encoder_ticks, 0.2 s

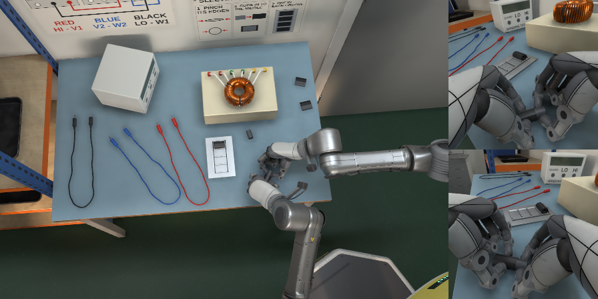R joints 37 25 -54 94 44 -45 46, 615 59 6, -22 50 -84, 90 43 2, 5, tips 17 35 122, 18 65 124, 7 48 71, -11 45 64. L joints 13 12 -37 107 -12 -76 83, 602 82 11, 23 -39 -89, -87 -50 0, 5, tips 17 -35 123, 18 -66 124, 7 -47 79, -11 -44 71. Torso joints 752. Base. Camera 395 354 1382, 26 -15 -95, -56 -83 -2
2468,2327,1431,3117,2547,1535,2576,5,17,35,122,18,65,124,7,48,71,-11,45,64,2196,2183,1628,3267,1908,1189,2990,5,17,-35,123,18,-66,124,7,-47,79,-11,-44,71,752,0,0,2048

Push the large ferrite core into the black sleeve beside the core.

2466,2324,1430,3119,2541,1533,2580,0,17,39,122,20,61,122,7,47,71,-11,45,63,2196,2183,1628,3266,1909,1190,2990,4,17,-36,122,18,-65,123,7,-47,79,-11,-44,71,751,0,0,2048
